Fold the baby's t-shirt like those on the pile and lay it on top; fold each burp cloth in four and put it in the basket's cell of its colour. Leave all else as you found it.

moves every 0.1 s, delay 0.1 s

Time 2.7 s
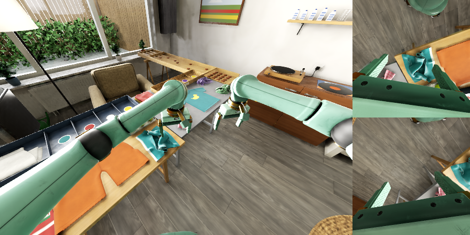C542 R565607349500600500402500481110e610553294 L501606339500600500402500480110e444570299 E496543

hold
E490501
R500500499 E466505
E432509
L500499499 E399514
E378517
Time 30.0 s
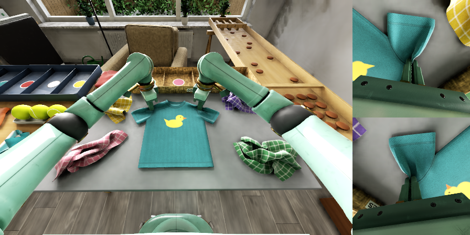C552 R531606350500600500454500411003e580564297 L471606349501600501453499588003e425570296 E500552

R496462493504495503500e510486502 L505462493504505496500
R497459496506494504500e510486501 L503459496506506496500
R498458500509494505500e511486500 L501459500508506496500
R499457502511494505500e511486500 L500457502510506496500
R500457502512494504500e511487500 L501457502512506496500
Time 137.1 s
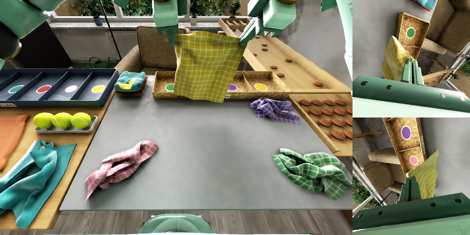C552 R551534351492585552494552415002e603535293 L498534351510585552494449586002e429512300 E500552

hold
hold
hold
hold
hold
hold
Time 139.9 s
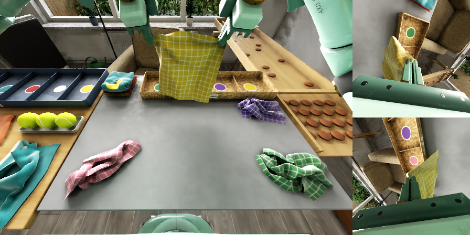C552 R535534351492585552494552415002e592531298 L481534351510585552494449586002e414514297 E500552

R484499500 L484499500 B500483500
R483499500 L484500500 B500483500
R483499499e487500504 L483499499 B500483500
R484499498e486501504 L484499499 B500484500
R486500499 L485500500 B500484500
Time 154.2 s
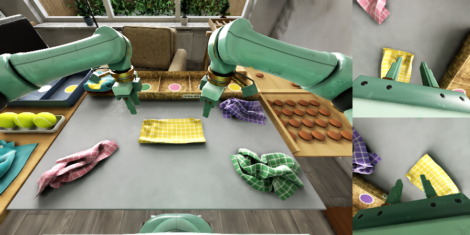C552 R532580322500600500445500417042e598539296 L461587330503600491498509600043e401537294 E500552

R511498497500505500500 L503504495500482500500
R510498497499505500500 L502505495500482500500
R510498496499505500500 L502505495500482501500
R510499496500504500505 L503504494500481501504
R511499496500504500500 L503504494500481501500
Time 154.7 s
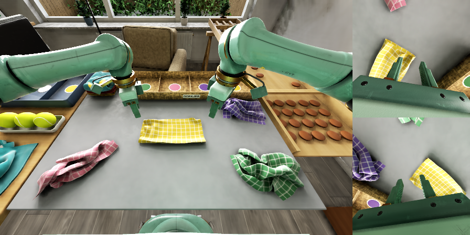C552 R537580320500600499438500422041e603537293 L463590328504600492466509594042e400536294 E500552

R510499496500505500500 L502504494501482500500
R510499496500505500497 L503504495501482500500
R511498496500504500500 L503504495500482501500
R511498496500504500500 L503505495500483501500
R510498497500505500500e508502494 L503505495500482500503
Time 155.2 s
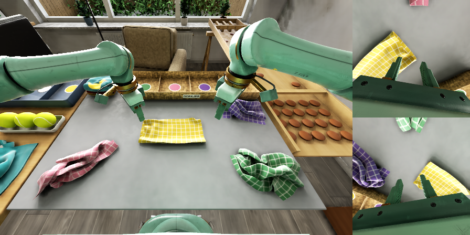C551 R543580318500600500432500427043e608536290 L464592325505600495436507577046e399535293 E500552

R510499497500505500500 L502505494500482500500
R510499496500505500500 L502504494500482501496
R511499496500504499505 L502504495500482501500
R511498496500504499500 L503504495501482500500
R510498496500505500497 L503505495501482500500
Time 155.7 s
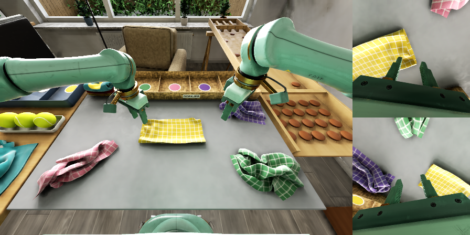C551 R548579317500600500426500433048e612537286 L466595323505600497415506552045e398534293 E500552

R510499496500505500500 L503505495500482501500
R510499496500504500500 L503504495500482501500
R511499496500504500500 L502504495500482501504
R510498496500505500500 L502504494500482500500
R510499497500505500500 L503504494500483500500
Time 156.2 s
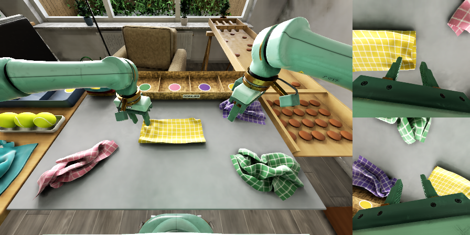C552 R554579315500600500421500439045e617536282 L467598321504600499402505521048e399533293 E500552

R508499497500503500504 L502503495501486501500
R505499498500502500500 L501502497501490501500
R502499499 L500501498500495500500
R501500499500501500497 L500500499500498499503
L500500500500500500500
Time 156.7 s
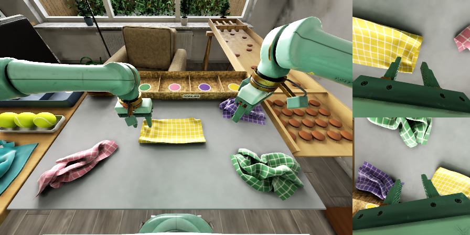C551 R557578314500600500417500444049e619535279 L468599319504600501400504500049e399532294 E500552

L500500499500500500495
R500499500
hold
L500499500
hold
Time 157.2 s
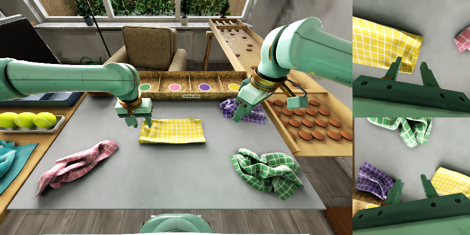C551 R557579314500600500417500444046e619535279 L468599319504600501400504499047e399532293 E500552

hold
L500502499
L500506499
L500510500
L500513500
L500514500
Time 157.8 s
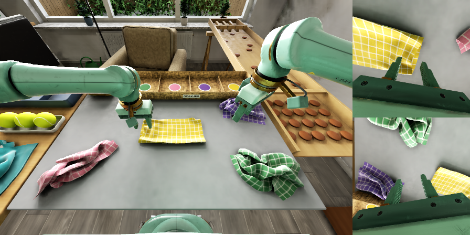C551 R557579314500600500417500444046e619535279 L468602319504600501400504499047e399533294 E500552

L500513500500501499500
L500510500
L500507500500500499494
hold
L502503500500500500494
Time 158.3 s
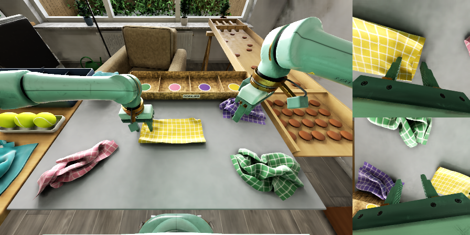C551 R557578314500600500417500444046e619535279 L468608319505600500400505500041e399537294 E500552

hold
L503503500500500499490
L504503500500500498490
L504503500500500498495
L505503500
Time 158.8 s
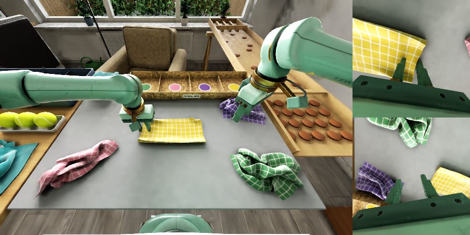C551 R557579314500600500417500444046e620535279 L469608319505600500400505500027e400537294 E500552

L506503500500500499492
L506503500500500498500
L503503499500500499496
L502503499500500499500
L502503499500500499496
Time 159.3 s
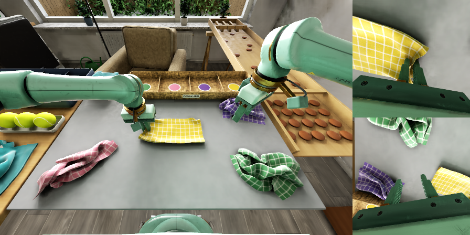C551 R557579314500600500417500444046e619535279 L471608320507600501400507499011e400538295 E500552

L502503499
L502503498
L503503498
hold
hold
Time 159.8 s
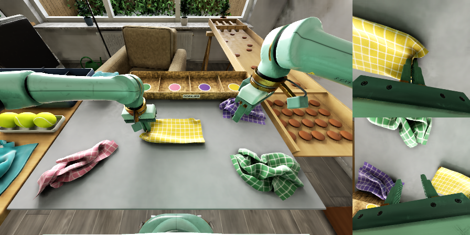C551 R557579314500600500417500444046e619535279 L472608319508600501400508499004e401538295 E500552

L501503499500500500495
hold
hold
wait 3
R503499498 L502493499499500501500
R506499497500502500500 L503483499499500503500
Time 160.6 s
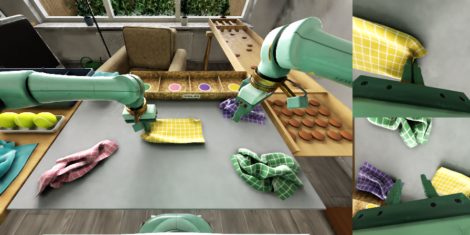C551 R557579314500600500417500444046e619535279 L472608319508600501400508499002e401538295 E500552

R510498495500503500500 L506476500500500504500
R513498494500504500500 L507475499500500504500
R514497494500504500500 L509478500500500504500
R514497494500504500500 L511480500500500504500
R514498493500504500500 L513481500500500504500
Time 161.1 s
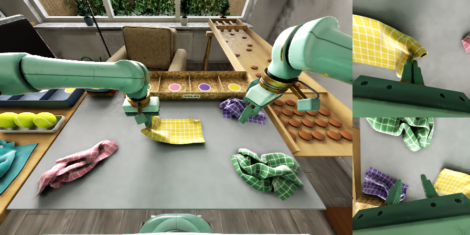C551 R563578312500600500414500449046e623535274 L475597319502600501400502499002e406529297 E500552

R514499493499504500500 L516481500500500504500
R513498493499503500500 L519482499500500504500
R513498493500504499500 L521483499500500504500
R513498493500504499500 L523485499500500504500
R513498493500504500500 L524487499500500504500e530492506
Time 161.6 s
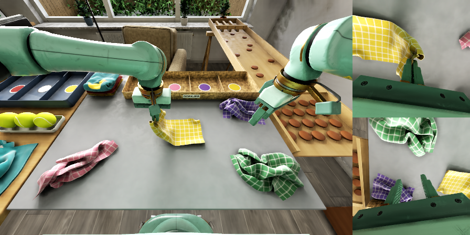C552 R570577308500600500411500455046e628534268 L484588319495600500400495499002e418521300 E500552

R514498494500504500500 L525491499500500504500e530494505
R513498494500504500500 L524494499500500504500
R510498495500503500500 L522497499501500505500
R508498496 L522501499501500505500
L522505499500500505500
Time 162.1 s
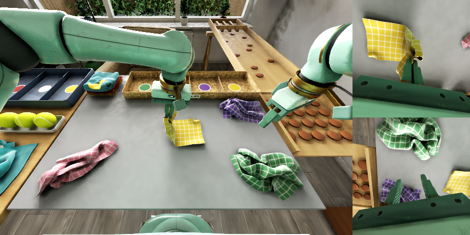C551 R576576305500600500408500461046e632534261 L496584319487599500401487499002e434517302 E500552

L522507499500500505500
L522509499500500505500
R500500499 L521510498501500505500
L520511498501500505500
L520511499500500505500
